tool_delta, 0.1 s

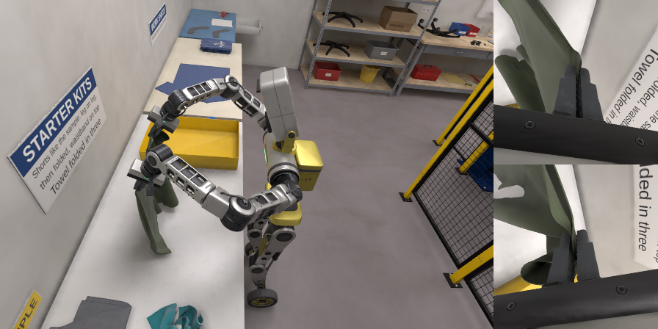R -315 722 901, -57 82 -2, -82 -57 -1, 5. L -303 754 643, -49 86 13, -87 -49 -2, 3. Base. Camera 2010, 7 68 73, 99 -11 0

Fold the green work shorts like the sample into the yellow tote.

R506501505500500500501 L507512492495508501498 B500500500
